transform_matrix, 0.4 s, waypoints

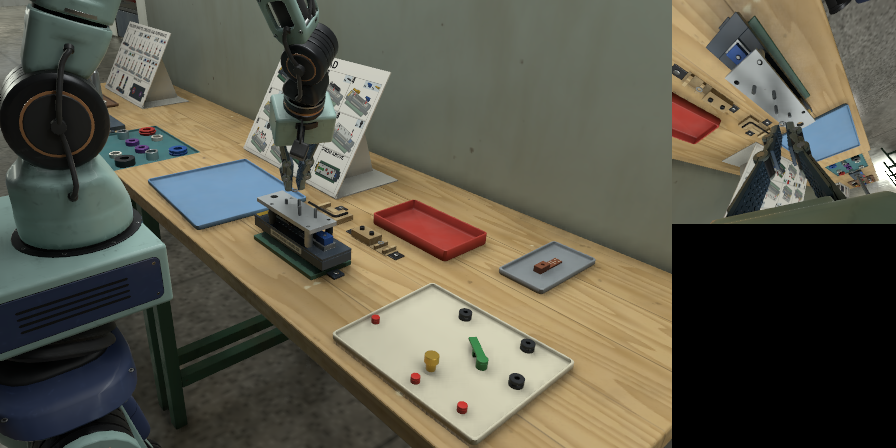R 424 110 135, 19 46 -87, -92 38 0, 11. Base. Camera -107 -693 522, 55 71 -45, 79 -61 1
matrix: -0.329 -0.925 0.191 0.424 -0.805 0.380 0.456 0.110 -0.494 -0.003 -0.869 0.135; gripper: 0.011
base: 0.000 0.000 0.000

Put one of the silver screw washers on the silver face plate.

matrix: -0.329 -0.926 0.186 0.393 -0.804 0.377 0.459 0.142 -0.495 0.002 -0.869 0.116; gripper: 0.010
